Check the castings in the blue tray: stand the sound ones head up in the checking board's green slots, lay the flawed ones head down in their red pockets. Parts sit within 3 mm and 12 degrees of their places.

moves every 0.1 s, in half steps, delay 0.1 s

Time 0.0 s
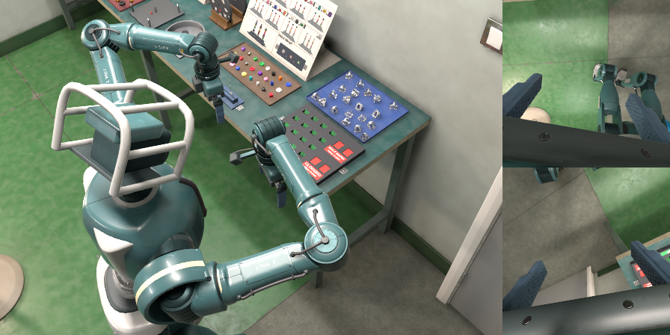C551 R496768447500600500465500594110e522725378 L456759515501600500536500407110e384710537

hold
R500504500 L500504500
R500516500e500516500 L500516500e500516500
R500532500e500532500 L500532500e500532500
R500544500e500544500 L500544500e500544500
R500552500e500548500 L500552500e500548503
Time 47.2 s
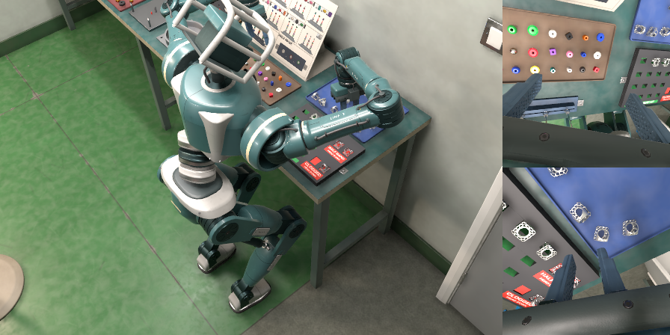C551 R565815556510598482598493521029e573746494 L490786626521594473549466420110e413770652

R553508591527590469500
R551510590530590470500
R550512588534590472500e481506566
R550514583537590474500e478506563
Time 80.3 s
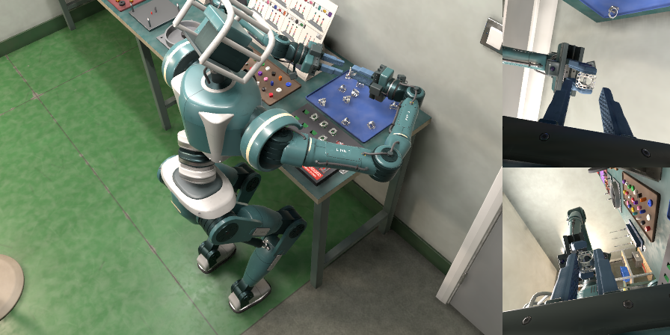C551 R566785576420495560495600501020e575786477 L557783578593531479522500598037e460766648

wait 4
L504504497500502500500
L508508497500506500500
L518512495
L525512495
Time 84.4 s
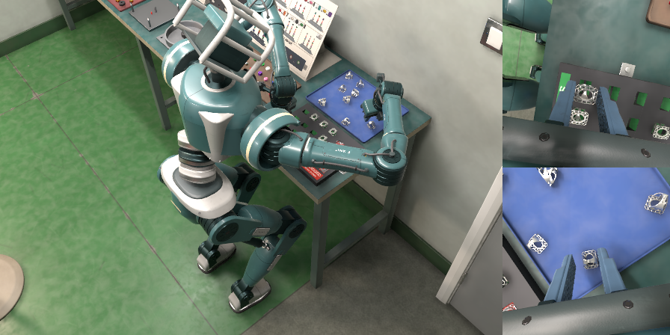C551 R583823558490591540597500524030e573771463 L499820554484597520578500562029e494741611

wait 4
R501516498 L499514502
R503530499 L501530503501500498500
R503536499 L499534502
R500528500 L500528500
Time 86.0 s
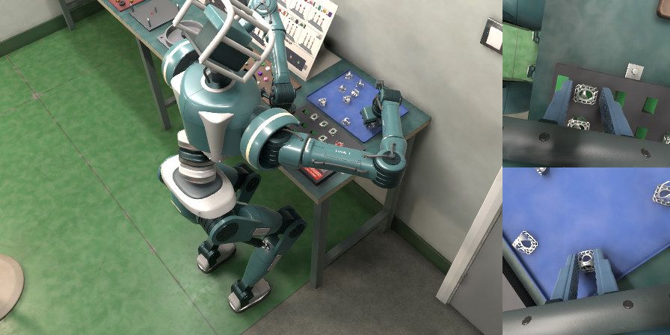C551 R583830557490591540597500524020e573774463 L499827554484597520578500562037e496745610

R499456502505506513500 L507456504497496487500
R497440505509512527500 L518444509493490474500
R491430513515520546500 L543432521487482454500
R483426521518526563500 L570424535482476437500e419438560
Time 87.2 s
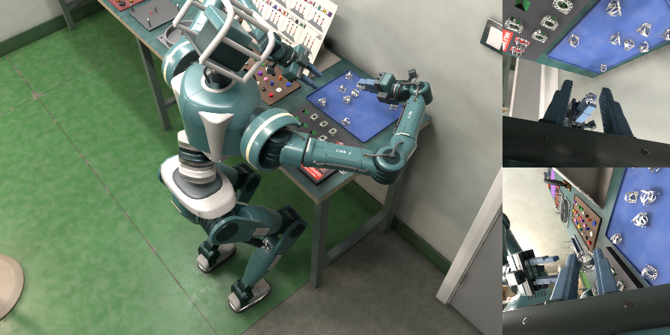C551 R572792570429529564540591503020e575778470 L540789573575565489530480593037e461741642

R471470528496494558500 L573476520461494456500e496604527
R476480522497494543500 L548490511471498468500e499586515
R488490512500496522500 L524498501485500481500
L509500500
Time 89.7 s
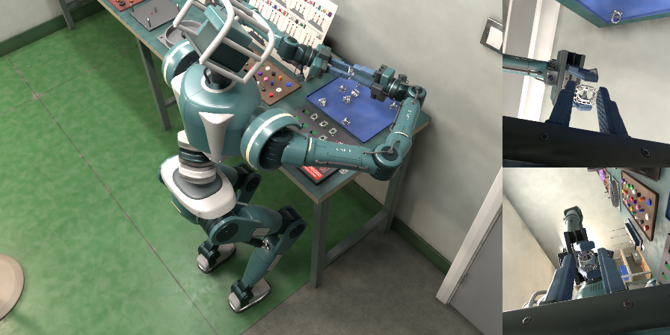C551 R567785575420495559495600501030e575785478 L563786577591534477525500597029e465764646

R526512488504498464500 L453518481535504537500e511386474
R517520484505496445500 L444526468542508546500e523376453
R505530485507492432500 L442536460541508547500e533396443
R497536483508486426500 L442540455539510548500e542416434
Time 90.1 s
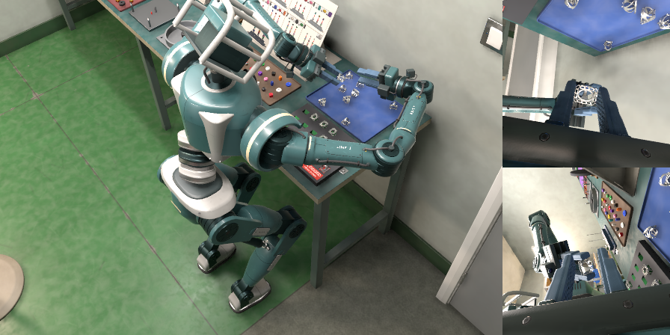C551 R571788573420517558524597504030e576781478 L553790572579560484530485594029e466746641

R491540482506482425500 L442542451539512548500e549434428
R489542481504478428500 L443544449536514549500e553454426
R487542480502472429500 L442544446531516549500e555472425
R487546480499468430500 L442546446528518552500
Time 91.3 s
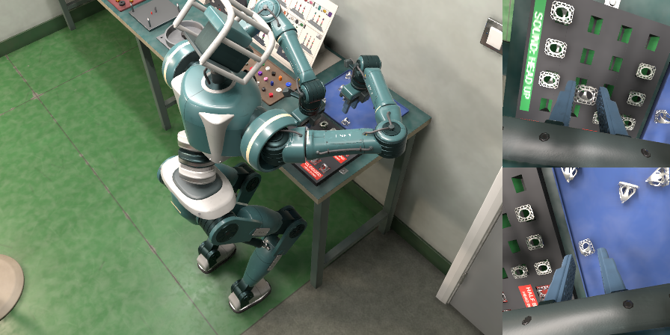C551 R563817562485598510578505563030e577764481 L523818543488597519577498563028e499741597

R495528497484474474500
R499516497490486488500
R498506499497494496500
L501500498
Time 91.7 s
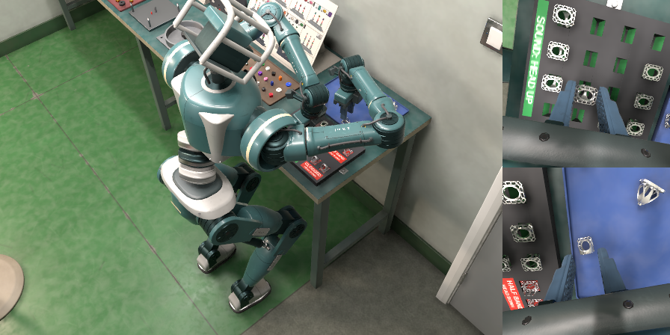C551 R562822562500600500567500574030e577763489 L523820543483597520578501562028e501744595

R500500500
R500502500 L500502500
R500516500 L500514500500502504500
R498530499 L501528498502504510500
R498536499 L501532498501504507500
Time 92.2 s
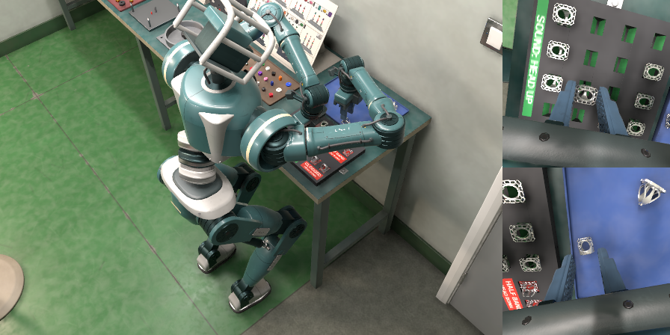C551 R562823562500600500567500575030e577764488 L523821543483596520579501562028e501745595

R500530500 L500528500
R500518500 L500518500
R500508500500500500486 L500508500500500500515
L501502498500500500508
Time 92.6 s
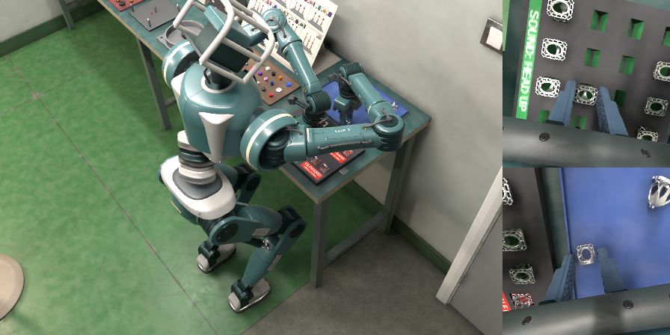C551 R562829562500600500567500575030e577767489 L523827543480596521580503560028e503748593

R500502500
hold
R500498500 L500498500
R500490500500500500495 L499488502
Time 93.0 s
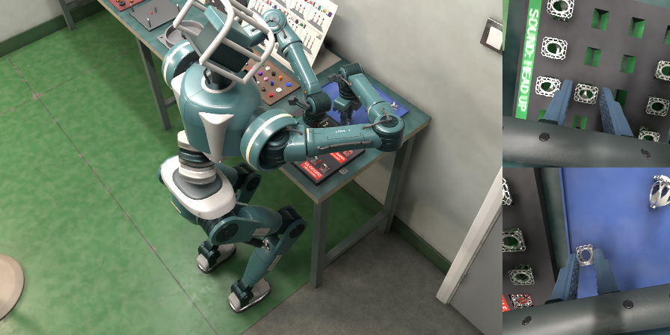C551 R562830561500600500567500575020e577767489 L523827542480596521580503560036e503749593

R500476500501502503500 L499474502498500499500
R499460502503510508500 L502456505492498489500
R500446504508520515500 L508442515486494475500
R497438510514536529500 L516432539474490458500
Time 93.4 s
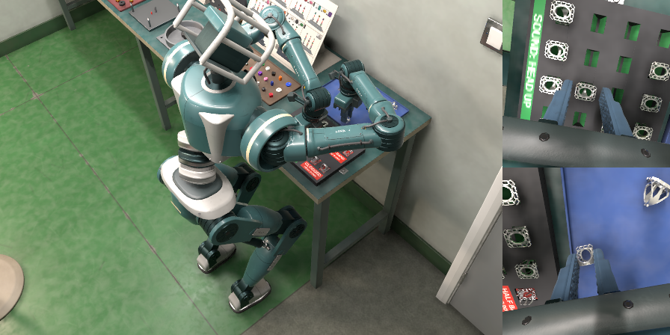C551 R562825561497600501569501573020e577765488 L523822543482597519580503560036e501746596

R494432513518550545500 L523428561464486446500
R494434517516554553500 L530428575457486443500
R492434521514554556500e498504468 L532432579455486442500e377494644
R489438521508552560500 L534436580452486443500e369522634
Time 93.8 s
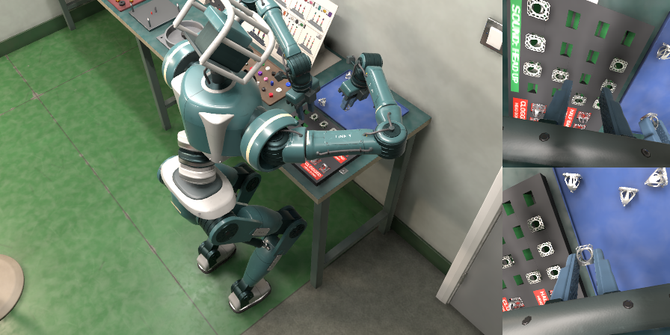C551 R561811564472595517586516548020e577765480 L527807554518598496572490568036e484736621

R488440523505550563500 L536438580449488446500e363550619
R488444525499546564500 L539444579448490447500
R488444525498542568500 L540446576448490447500
R486446524495538569500 L539454566449492450500
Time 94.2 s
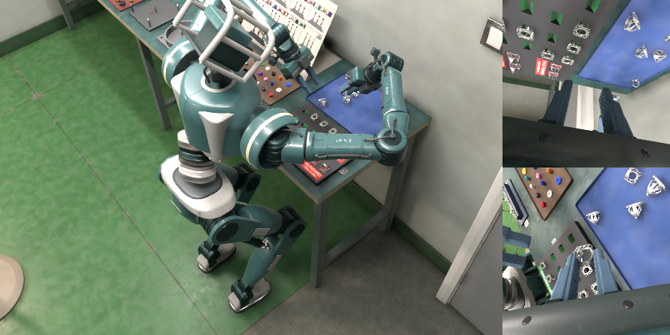C551 R559798569443574536582554518020e576767476 L535793571556576467561489578036e456746646

R483452525491534572500 L539464553451494455500
R480458526488528570500 L533478532460496464500e457562514
R479466525488522565500 L527490513470498474500e480546508
R479478519489516555500 L516496504483500485500e494530504
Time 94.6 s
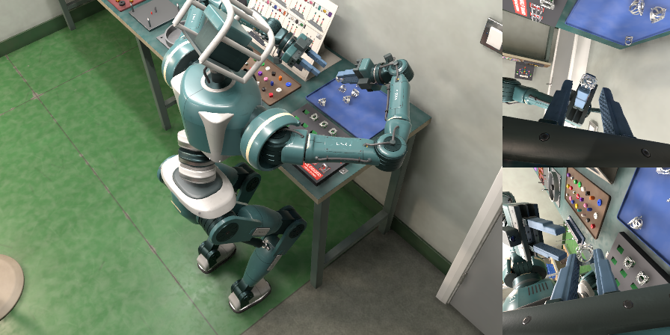C551 R555788574424542549547588497020e576773476 L542785583578540451555497584036e439762653

R482490513493510541500 Le500512500
R489496508496504521500
R496500503499500506500
hold
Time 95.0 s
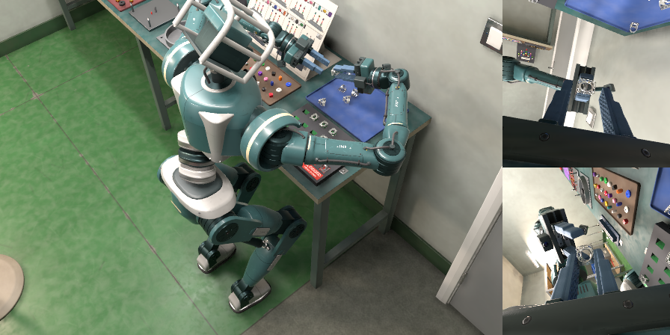C551 R552785577418521553517598488020e576778476 L544785583580530448554500584036e439766654

hold
R500500500 L505500498
L511500496
L520504492
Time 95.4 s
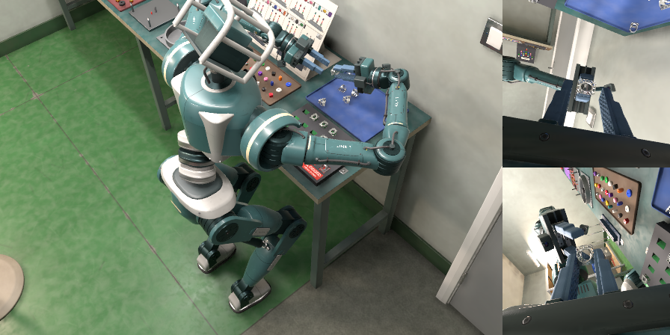C551 R552785577418521553517598488020e576778477 L544785583580531448554500584036e439766654

L524508487499500502500
L525508486
L521506486
L514506489
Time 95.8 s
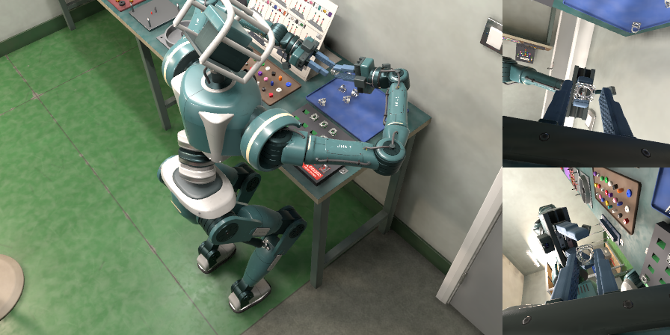C551 R552785577418521553517598488020e576778477 L549786581580531448554501584036e445767653

L509504496500498500487
Le503496499
hold
R498500499
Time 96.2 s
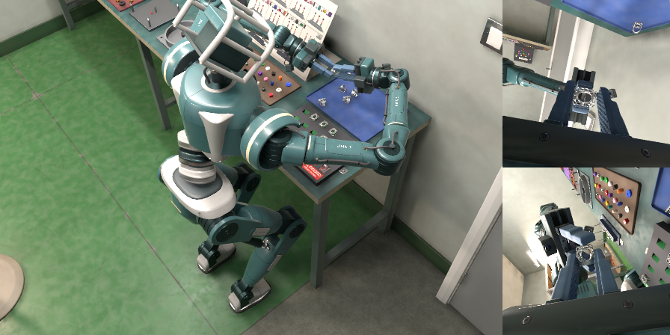C551 R552785577418521553518598488020e576778477 L551787580580531449554501584029e448769652

R498500499500500500514
R500500500500500500510
R500500500
hold
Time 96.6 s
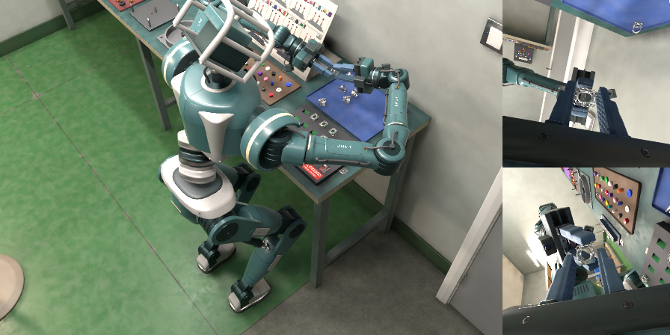C551 R552785577418521553518598488030e576778476 L551787580580531449554501584029e447768652

R501500498 L497500501
R510498494 L491502504
R521496488496502498500 L482506509504500502500
R538500486480506495500 L471512504521500517500
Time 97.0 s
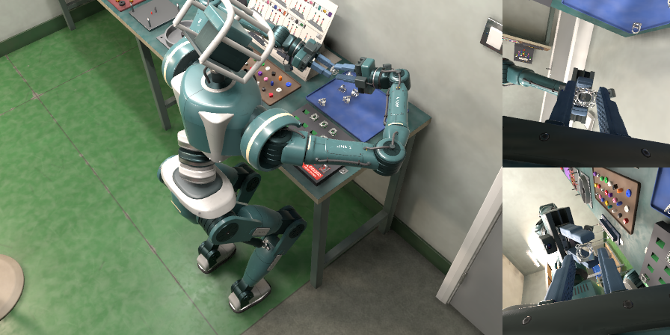C551 R553784576418521553518598488030e576778476 L550787580580531449554500584028e447768652

R552510486463514488500 L461518494539498533500
R570528490446522482500 L455526478550500543500
R582544496435530479500 L451532469551500545500
R589556504434536476500 L451536464551502545500e575412452
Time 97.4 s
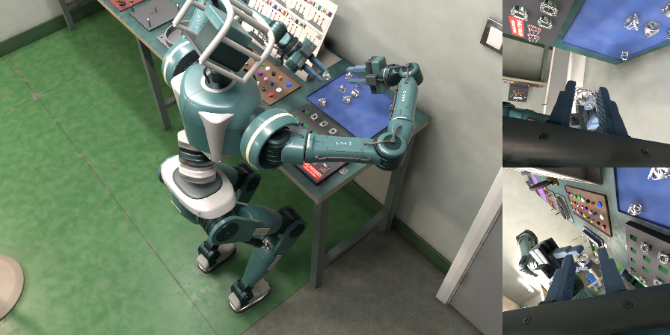C551 R568789574430549552523584451030e576768477 L540793576566566464555489583028e452753649

R591562505436542475500 L448538461550504547500
R593566506440548472500e499452542 L450538457549504549500
R592566508444550470500e497458547 L451540455547506550500
R591568510449554468500e496464554 L451542455546506552500
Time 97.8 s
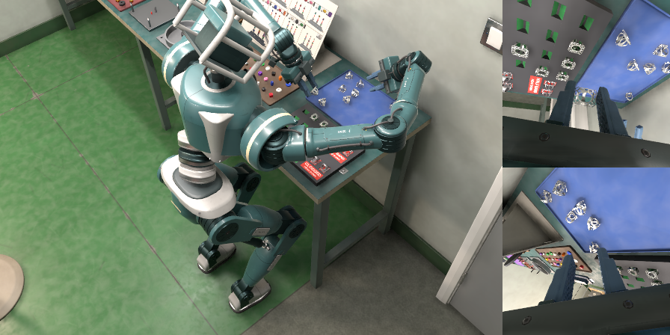C551 R584801575454577544515555418030e576761483 L531800569541590488562482577028e466740639

R588572508453556468500 L452542454546508552500
R579572508459558466500 L453542455543508553500
R567568509466554465500 L457544456539508553500
R546556507475544470500 L461546461536506554500
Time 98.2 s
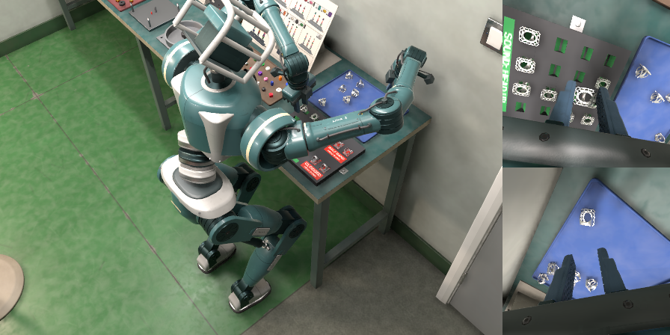C551 R602816577488596526486525404030e575755495 L521809559504599517572486567028e486734617

R525542504485532477500 L466544465532506552500
R510522503493516487500 L476536477524506541500
R501508503498506495500 L487528487517504529500
L496516496508502515500
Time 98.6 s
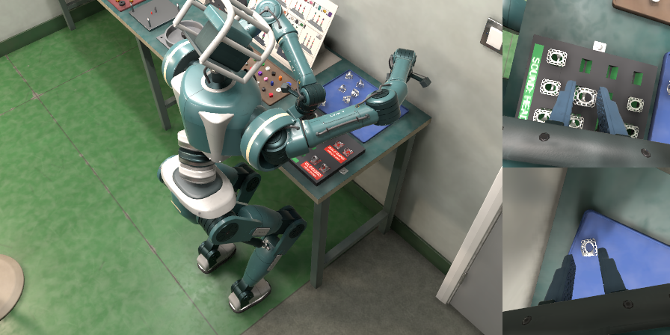C551 R607823578505598517470518406030e574754502 L515817553473589537578498562028e500741596

hold
L500502500500500500500
hold
R500502500
R499506502499502502500
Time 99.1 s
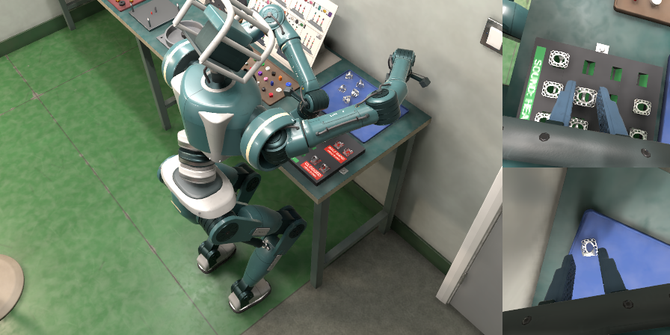C551 R607823578506598517470518406030e574754502 L515819552469587539578500562028e502744593

R496510504 L502502501
R496520504497502501500 L501516503
R496528503 L501530503
R499530502 L502532501
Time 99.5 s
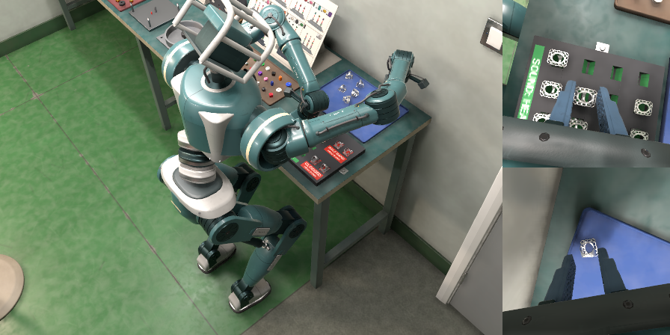C551 R606826578505599516469517406030e574755503 L515821553469587539578500562028e502745593

R500526500 L500528500
R500516500 L500518500
R500510500500500500486 L500510500501500498514
L500504500501500498508
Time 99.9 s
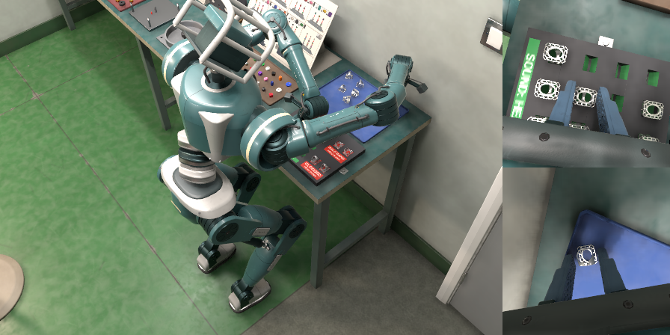C551 R606831578505599516469517406030e574757504 L515826553469587539578500562028e503748592

hold
hold
hold
R498504499
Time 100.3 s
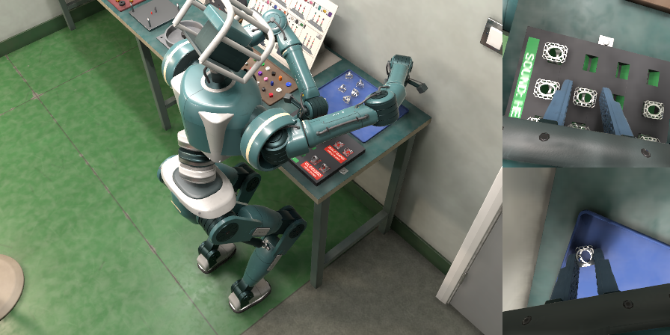C551 R606830578505599516469517407020e574757504 L515827553470587539578499562036e503748592

R498502499500500500495 L500498500
R498492499 L500488500
R498478499501500503500 L500476500498500499500
R497458501507506508500 L504460502496504491500
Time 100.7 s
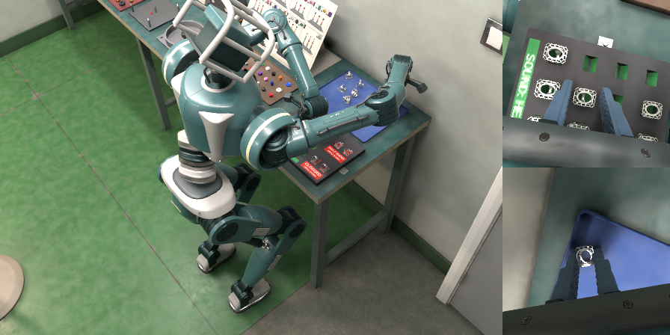C551 R606830578505599516469517407020e574757504 L515825553469587539578499562036e503747592

R492446498513514518500 L510448507494508481500
R478438496522524536500 L524438519486514464500
R462434492531530551500 L540434531480520450500
R451434491531534560500 L551434541480524441500
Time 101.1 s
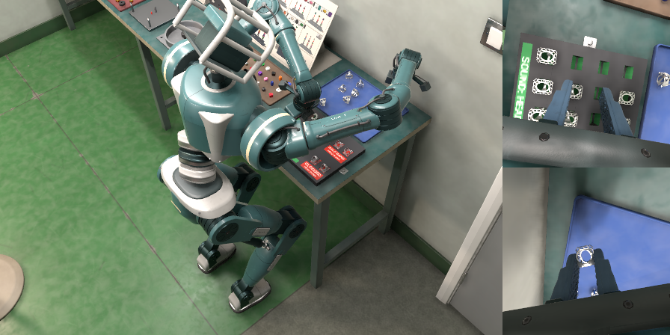C551 R603818578490595528454521414020e575755498 L519814555490593534582488557036e498739598

R444434492528534565500 L559436543480524441500
R439438492524530568500e503518444 L563438545480524441500
R437438491522528569500e503522445 L565440548478524440500
R435440492518524572500e500524451 L566444546478524440500
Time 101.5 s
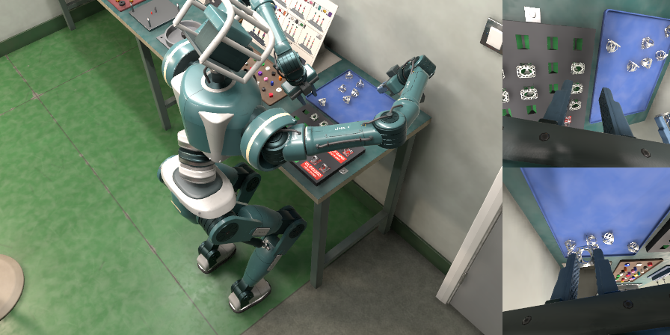C551 R591804576459575551429508431020e576758484 L531800565536591519579459546036e483729617

R434444494516520575500 L570448548481524439500e422522584
R433446496514516576500 L571450546481522439500
R435448497509512576500 L569452541481522439500
R437454500507506575500 L567460536481522439500
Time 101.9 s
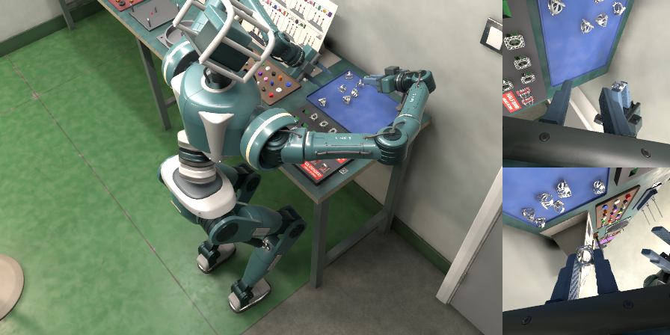C551 R577792574436540565424475440020e576764475 L545789575574567498562433542036e467734635

R444464506506502570500 L561468530483520445500
R456476507506498556500 L548480520486516455500
R470486507505498540500 L533490510492512467500
R484494505503498521500 L519496503496506480500
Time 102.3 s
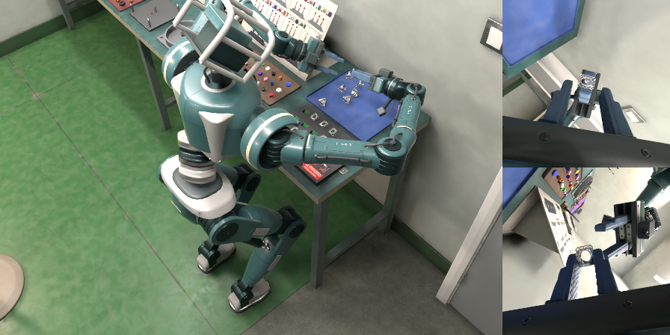C551 R567785575426506566442446439020e576771472 L556783580591536481541419542036e459751646

hold
hold
hold
L504506497497500501500
L507510495
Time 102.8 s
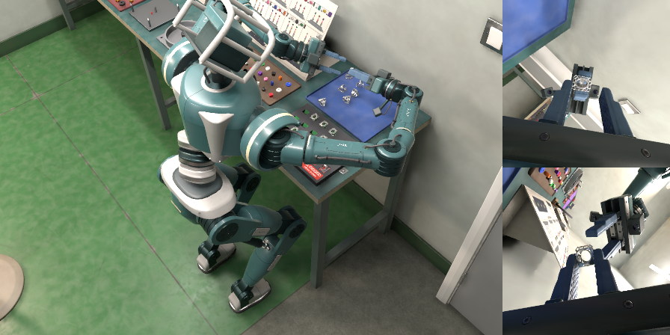C551 R566785576425501566445443439020e576774472 L558783581593531480537417542036e459757648

L517512493497500501500
L526512493e522504491
L529512490e529502486
L526510493
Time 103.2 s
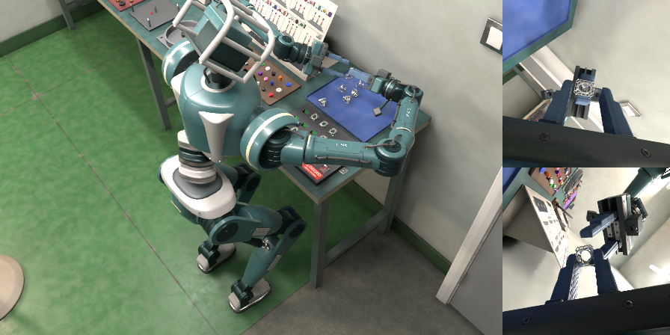C551 R566785576425501566445443439020e576774472 L561785580593531479537418544036e462759647

L518506495
L507504499500500500487
L503500499
hold
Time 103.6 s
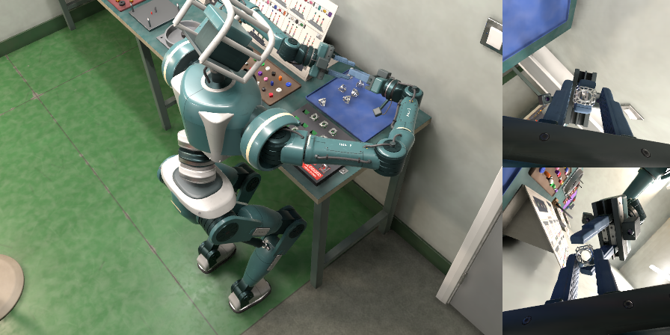C551 R566785576425501566445443439020e576773472 L565787579593531479537418544036e465760645

hold
R499500502500500500514 L500500500
R499500502500500500510
hold
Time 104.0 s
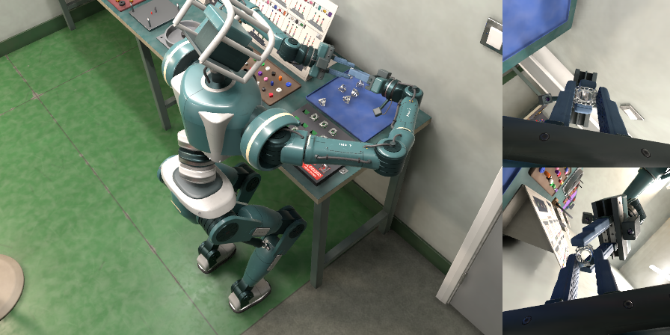C551 R566784576425501566445443439021e576773472 L565787579593531479537418544029e465760645

hold
R501500498
R508500493 L492500507
R518502487499500497500 L479502512502498505500
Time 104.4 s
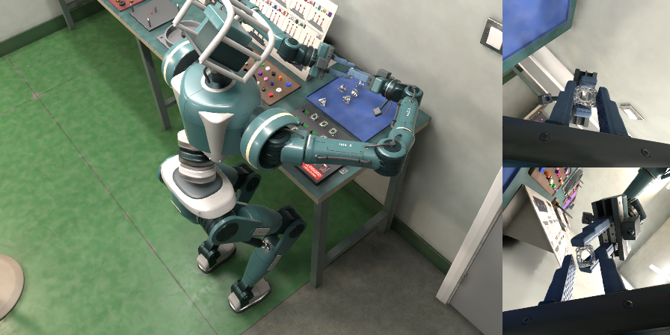C551 R566784576425501566445443439030e576773473 L565787579593531479537418544029e465760645

R523510489495500484500 L458510508507490526500
R522520500492498467500 L440520499515482550500
R510538525488494447500 L422530486522478564500e520370447
R495556551485492437500 L410540478523476567500e530388435
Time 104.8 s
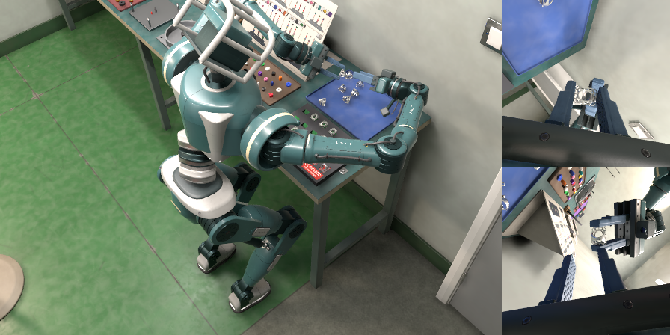C551 R570788575426516565437450440030e576771473 L555789579584553489552426542029e464749644

R486568569483488431500 L404546473522474569500e541414427
R485572575480484432500 L402548469522474569500e551440425
R484576577479480434500 L402548464523476567500e559460422
R481578575478478436500 L403550465522476564500e564478420
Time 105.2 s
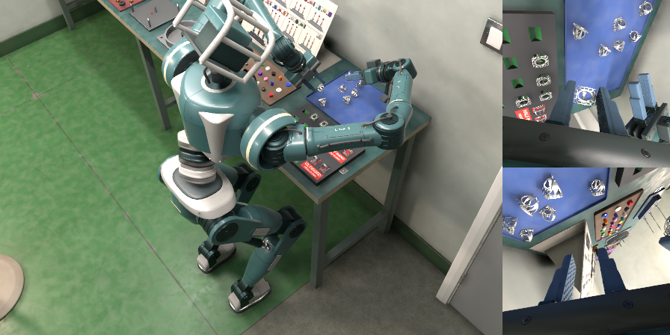C551 R567802589438557553425476438030e577763488 L536799573550586512575451545029e471731630

R481580571477476437500 L404554464523474565500
R485576562477478444500 L410554464522474564500
R489564544480480454500 L419556466521476562500
R492546525485486468500 L431552472521478557500
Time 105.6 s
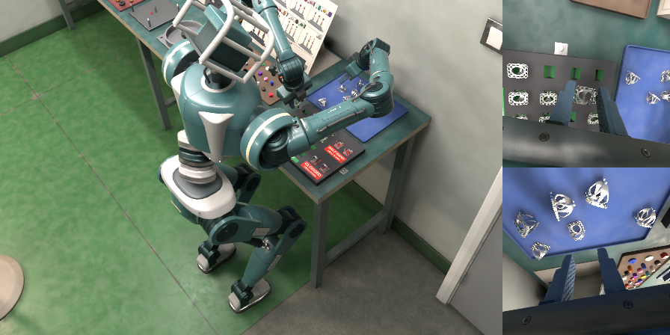C551 R563818603461586533431497428030e571756511 L517810565503595530582481554029e486729613

R497524510493492483500 L453544479517484546500
L473534487512488535500
L489520495506494519500
L498506499502498505500
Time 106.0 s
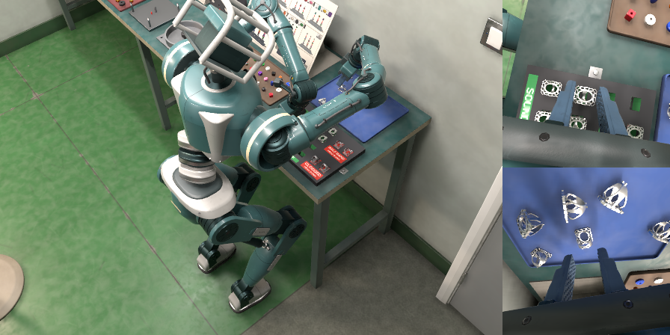C551 R563823606470592527435500424030e568755519 L508819561470587539579500562029e497738602

hold
L500500500
R500504500 L500504500
R498516499499498502500 L499516502
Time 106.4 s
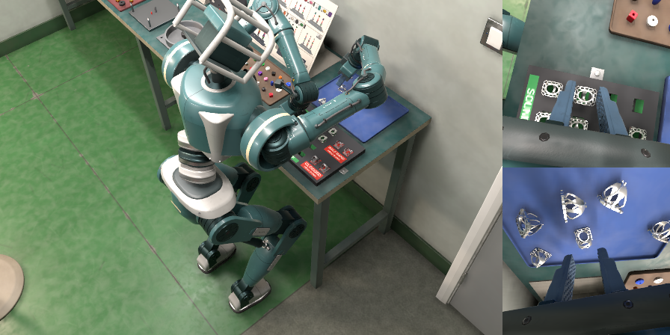C551 R563823606470591527435500424030e568755519 L508819561469587539579500562029e497739601

R496528498500496504500 L501528503
R496532498 L502532501
R498528499 L500528500
R500516500 L500518500
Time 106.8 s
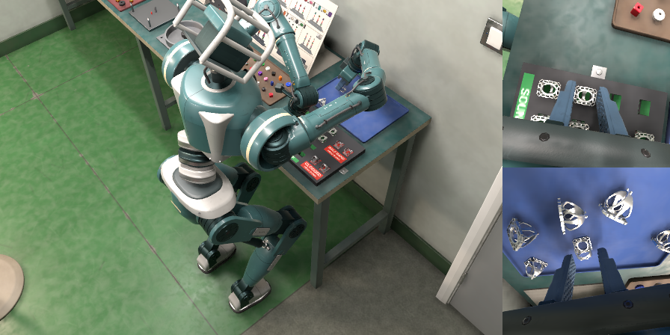C551 R562828605467591526436499423030e568758520 L508824562469587539579500562029e499742600

R500508500500500500486 L500508500500500500514
L500502500500500500508
hold
R500500500 L500500500
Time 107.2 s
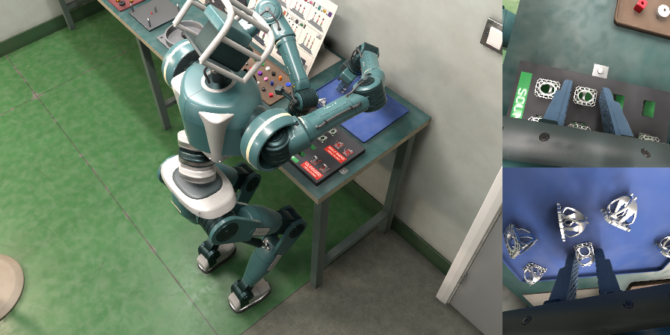C551 R562830605467591526436499423022e568760520 L508826562469587539578500562036e499743600

R500500500 L500498500
R500490500 L500488500
R500476500500498500495 L500474500498500499500
R497456496511488501500 L504458502492502494500
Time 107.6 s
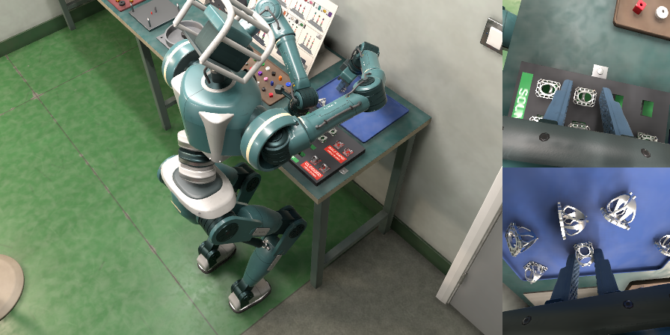C551 R562828605467591526436499423020e568759520 L508825562469587539579500562037e499743600

R496444489523474503500 L510444507479508488500
R490436475540458504500 L524430519461514479500
R483434458556444503500 L539422530447520472500
R477436446566440502500 L550422538442524464500
